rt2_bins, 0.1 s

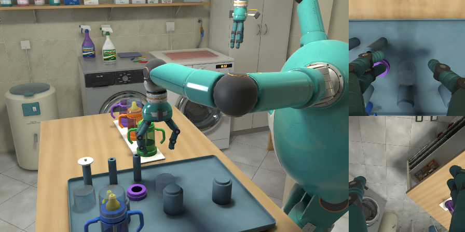R 336 -284 338, 0 0 -100, 0 100 0, 126, tips 0 -75 146, 12 74 147, -12 74 147. L 450 357 116, 0 1 -100, -82 -58 -1, 67, tips 0 43 146, 12 -41 146, -12 -41 146. Base. Camera 87 1192 580, 32 -87 -37, -94 -35 0

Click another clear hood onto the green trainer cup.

0 128 128 128 128 128 128 0 128 128 128 128 128 128 128 128 128 119 141 123 128 128 129 119 128 128 128 128 128 128 128 128 128 128 128 128
